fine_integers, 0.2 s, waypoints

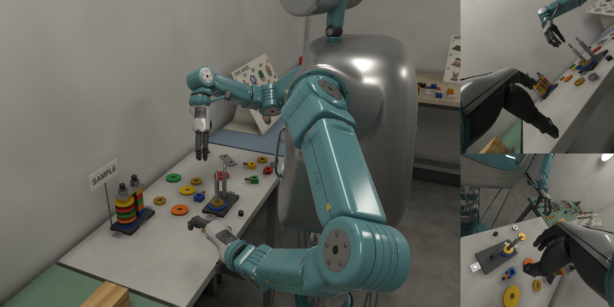R 404 -55 176, 0 0 -100, -29 96 0, 45, tips 16 17 125, 21 77 126, 4 77 125. L 274 250 82, 55 -33 -77, -66 40 -64, 96, tips 15 12 123, 21 -106 124, 4 -106 125. Base. Camera -36 970 710, 30 -85 -44, -94 -33 0
40421,-5534,17554,4589,-31077,-76,4482,1561,1687,12489,2121,7663,12568,435,7676,12538,27381,24980,8183,-13164,23288,-8452,9600,1516,1199,12309,2120,-10568,12423,410,-10622,12529,0,0,0

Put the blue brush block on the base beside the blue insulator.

41212,-5683,17554,7145,-30586,-76,4402,1547,1772,12486,2122,7567,12568,434,7593,12538,27383,24980,8183,-13162,23289,-8455,9600,1516,1196,12310,2121,-10564,12425,410,-10618,12530,-11,6,1
